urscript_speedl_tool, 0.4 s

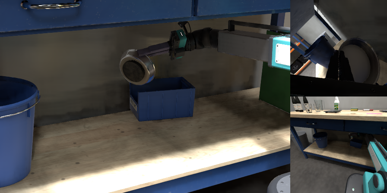R -5 454 1681, -94 19 -28, -5 75 66, 4. Camera 981, 1 35 94, 100 -2 0

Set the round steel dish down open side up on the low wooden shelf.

speedl(in_tool([-0.114, -0.056, 0.235, -0.42, -0.39, -1.24]), a=5)
rq_move(255)
